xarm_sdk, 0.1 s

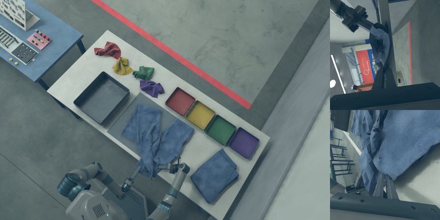R 534 -94 822, -28 61 -74, 31 -67 -67, 8. L 428 51 810, 100 4 -2, -2 0 -100, 7. Base. Camera 273 -190 2976, 30 16 -94, 58 -81 5
right.set_servo_cartesian([533.6, -93.7, 821.7, -137.7, -0.2, 25.0])
right.set_gripper_position(54)
left.set_servo_cartesian([427.6, 50.9, 810.4, -91.2, 0.0, -87.7])
left.set_gripper_position(46)
base.move(0.0, 0.0, 0.0)

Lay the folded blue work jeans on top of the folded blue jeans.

right.set_servo_cartesian([539.7, -103.9, 838.4, -138.2, 0.1, 24.9])
right.set_gripper_position(62)
left.set_servo_cartesian([427.7, 50.9, 810.4, -91.1, 0.0, -87.7])
left.set_gripper_position(43)
base.move(-0.1, -0.3, 0.0)
